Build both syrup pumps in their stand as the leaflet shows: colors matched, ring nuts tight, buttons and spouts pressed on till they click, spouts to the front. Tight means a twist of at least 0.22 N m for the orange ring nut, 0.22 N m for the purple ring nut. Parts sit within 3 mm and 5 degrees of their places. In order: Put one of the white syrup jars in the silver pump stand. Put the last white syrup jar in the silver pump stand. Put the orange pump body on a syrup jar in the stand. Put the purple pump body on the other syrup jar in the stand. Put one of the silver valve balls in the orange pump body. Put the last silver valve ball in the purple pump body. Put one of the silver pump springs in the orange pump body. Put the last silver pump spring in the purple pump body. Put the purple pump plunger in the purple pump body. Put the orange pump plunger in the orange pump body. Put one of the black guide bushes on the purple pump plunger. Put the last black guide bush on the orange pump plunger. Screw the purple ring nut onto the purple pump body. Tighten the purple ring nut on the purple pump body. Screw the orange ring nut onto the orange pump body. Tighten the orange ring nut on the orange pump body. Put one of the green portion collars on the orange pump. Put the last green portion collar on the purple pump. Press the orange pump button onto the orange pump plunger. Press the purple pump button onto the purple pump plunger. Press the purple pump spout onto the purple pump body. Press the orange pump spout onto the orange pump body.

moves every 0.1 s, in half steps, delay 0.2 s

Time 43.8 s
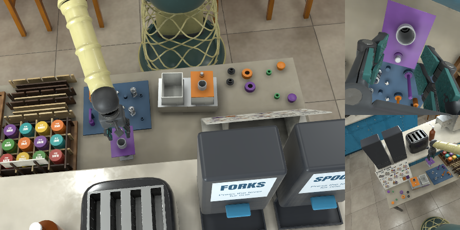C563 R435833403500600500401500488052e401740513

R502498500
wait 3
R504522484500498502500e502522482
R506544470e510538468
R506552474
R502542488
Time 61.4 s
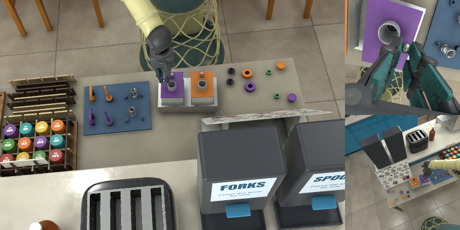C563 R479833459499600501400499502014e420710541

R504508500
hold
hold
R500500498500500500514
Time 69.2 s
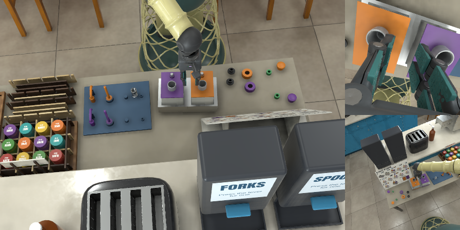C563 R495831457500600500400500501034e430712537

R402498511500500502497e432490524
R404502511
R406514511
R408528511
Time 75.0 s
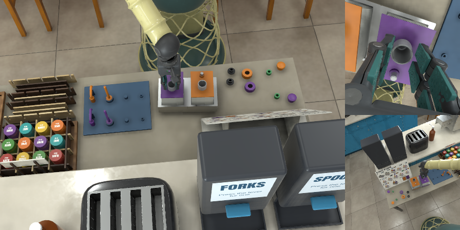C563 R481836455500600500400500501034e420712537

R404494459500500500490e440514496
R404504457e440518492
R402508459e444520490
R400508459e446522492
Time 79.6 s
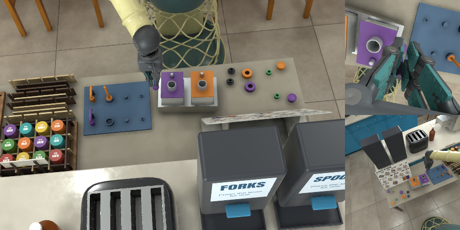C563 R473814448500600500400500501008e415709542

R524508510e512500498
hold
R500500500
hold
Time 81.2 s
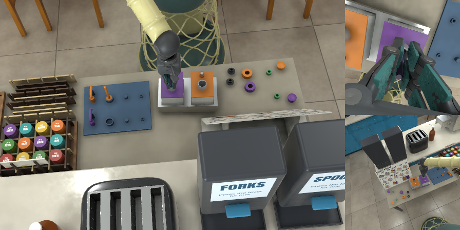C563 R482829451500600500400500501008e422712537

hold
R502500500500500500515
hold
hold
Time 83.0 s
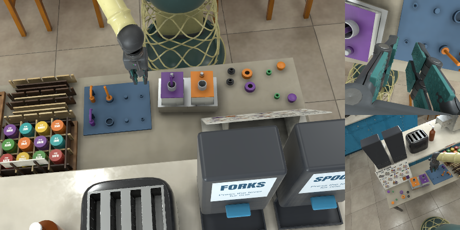C563 R449824453501600500400501501024e395711548

R404534505e444516512
R408534505e448516512
R418530504e454516510
R440520504e468512508
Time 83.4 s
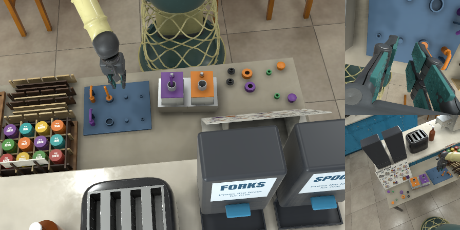C563 R427832454501600500400501501024e382715550

R462512502e482506506
R484506500e494502502
hold
hold
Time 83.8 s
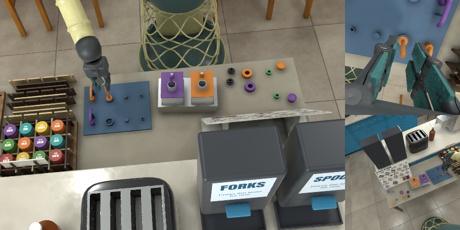C563 R415836455501600500400501500024e377717552

hold
R502536500
R502570500
R502572498e502520468
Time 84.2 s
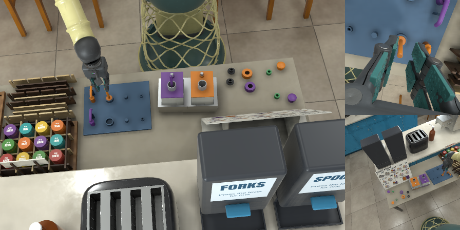C563 R415839455500600500400500501024e377718550

R500550500e500516476
R500524504e500508488
R502506502e500502498
hold
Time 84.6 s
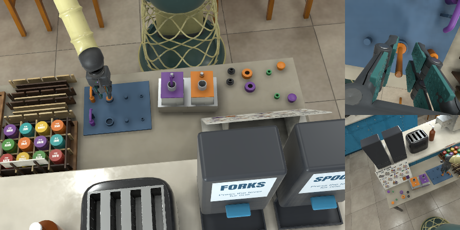C563 R415851455500600500400500501024e378721544

R500500500498500500476
hold
hold
hold
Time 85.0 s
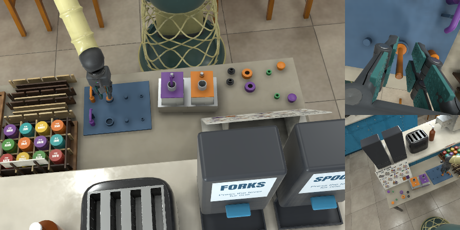C563 R415851455500600500400500500010e378721545

hold
hold
R508466502
R520436506
R554430516e520470526
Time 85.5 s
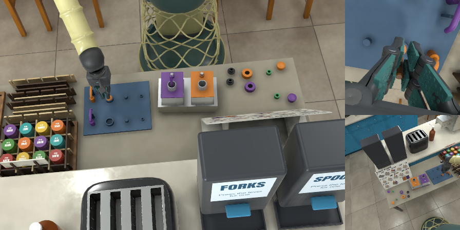C563 R415850455500600500400500501008e378720546

R584442523e536470518
R596450523e550468514
R598450523502500500500e552470512
R598450521e552474510
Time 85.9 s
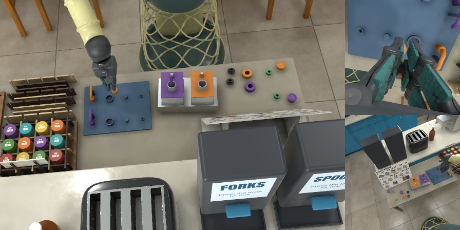C563 R428836458500600499400500501008e386713551

R600450515e552478506
R600450509e554480504
R600450505e556482500
R600450503e558486498
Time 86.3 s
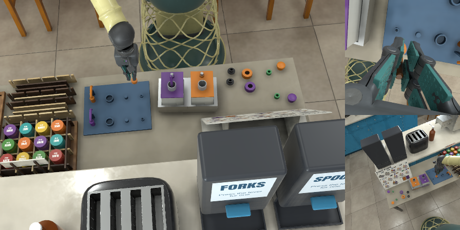C563 R450825462499600500400499501008e399707553

R602452499e560488494
R604466491e564496484
R608482485e572504474
R610494479e576510466
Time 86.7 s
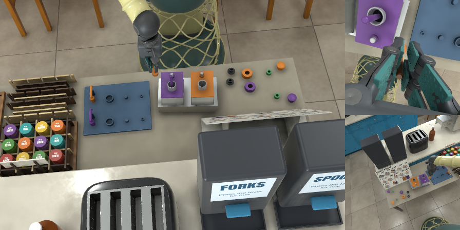C563 R472815462499600500400499501008e413704551

R608498473e576514462
R606498467e576518462
R600502465e574524462
R580508471
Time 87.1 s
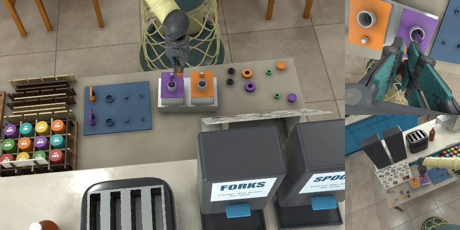C563 R496813457499600500400499501008e430707543

R556510478
R528506488
hold
hold
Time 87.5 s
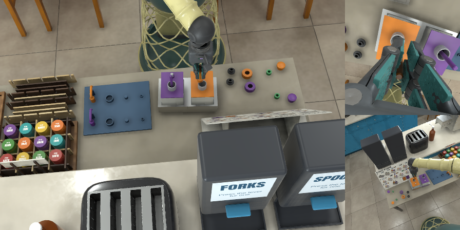C563 R512814451499600500400499501008e441711537

hold
R500514500
R500526502
R498536502
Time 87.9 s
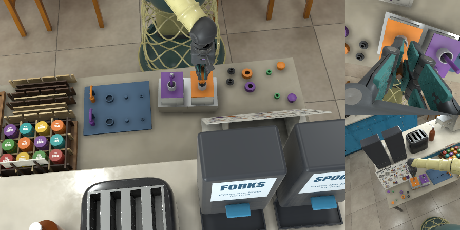C563 R512815451500600500400500501008e441712537

R498538500
R500540500
R502538500
R502530500
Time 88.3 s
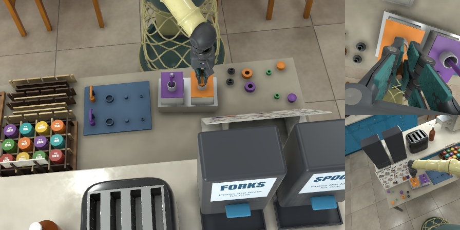C563 R511823451500600500400500501008e442714535

R500520500e496508490
hold
R500502500
hold
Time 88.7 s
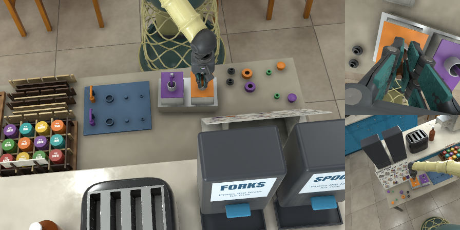C563 R512829451500600500400500501008e442715533

hold
R500500500500500500515
hold
hold
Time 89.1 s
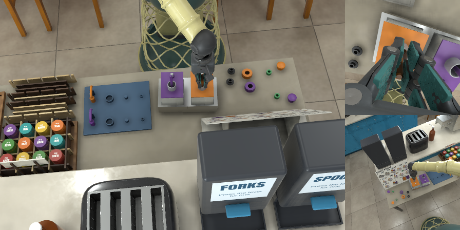C563 R512829451500600500400500501008e442715533

hold
hold
hold
R500454502
R506416506
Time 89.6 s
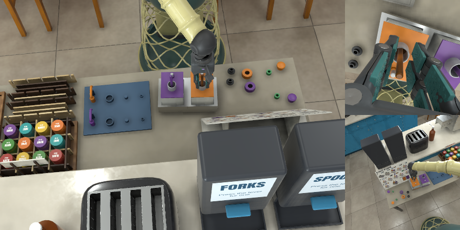C563 R512829451500600500400500501024e442715533

R534430532
R562478554500500500506
R574520558e544494516
R566546554
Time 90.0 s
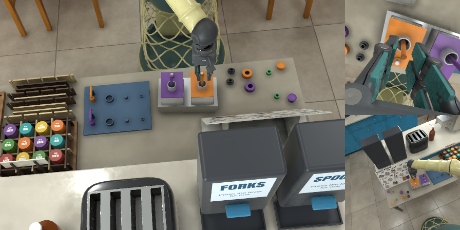C563 R516816456500600500400500501024e445710540

R552570546
R544586538
R540592532
R536594530e544526478
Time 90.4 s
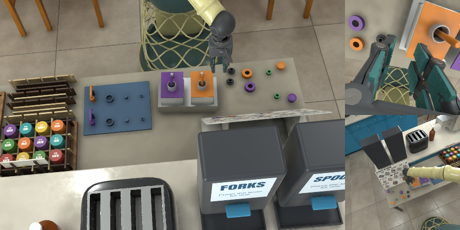C563 R530828467500600500400500501030e456712540

R534592530e544530476
R534590528
R528576524
R520556518
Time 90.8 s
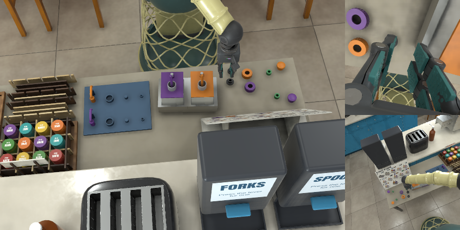C563 R538849473500600500400500501030e467719535

R508530510
hold
R500498500
hold
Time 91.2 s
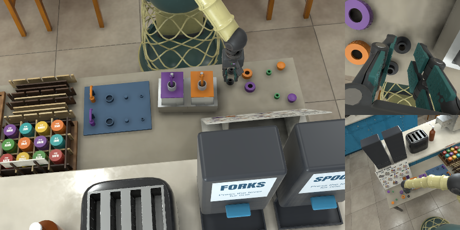C563 R542859476500600500400500501030e472722534

R502502500
R502518498
R502534494
R502540496
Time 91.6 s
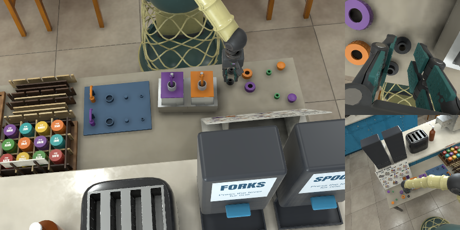C563 R542860476500600500400500501030e473722533

R502534500
R500518502
R500504500500502500500
hold
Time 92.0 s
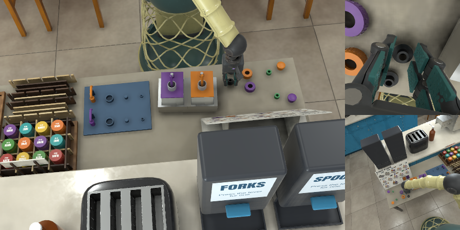C563 R542868476500600500400500501030e475726530

R500500500500500500478
hold
hold
hold
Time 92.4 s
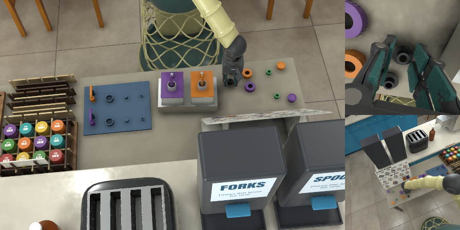C563 R542867475500600500400500501018e475726530

hold
hold
R492464496
R482426492e456466518
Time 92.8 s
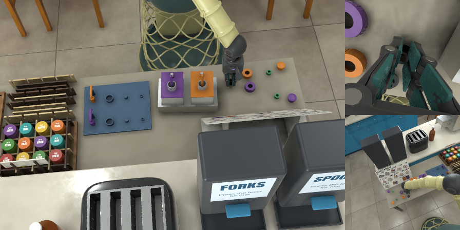C563 R542867475500600500400500501012e475726530

R472402490e442458522
R466400488
R466398486
R464398484
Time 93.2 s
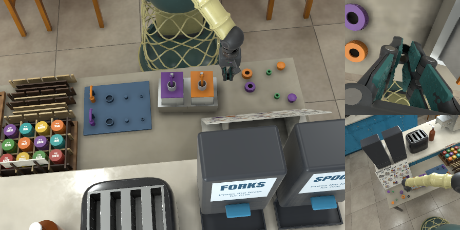C563 R537849473500600499400500501012e464717536

R454402482
R446408478e436472520
R442412476e434476518
R436418474e438480518
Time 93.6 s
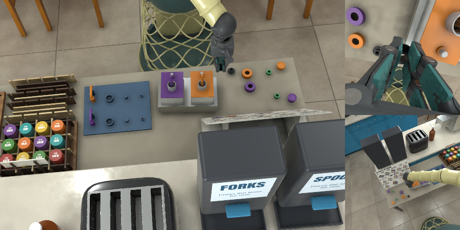C563 R527827469500600500400500501012e451709542

R424436468e438486512
R412458465e436494504
R404480459e436500498
R402490459e438504494
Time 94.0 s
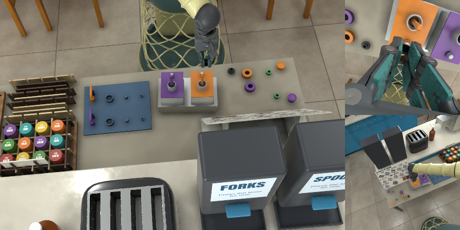C563 R510813463500600500400500501012e437706545

R404494461e440504494
R408494463e444506496
R428496470e458506496
R452498480
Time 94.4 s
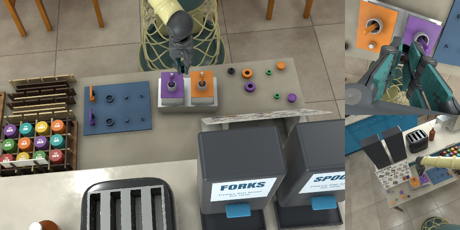C563 R489811454501600500400501501012e423707544

R478498490
hold
hold
hold
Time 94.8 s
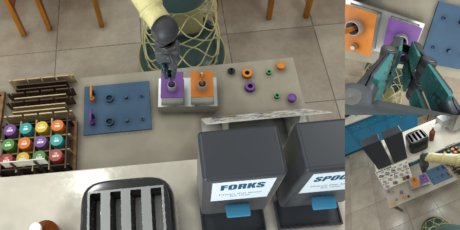C563 R482811451500600500400500501012e419708544

R500516514
R500530524
R500528520
R500520510
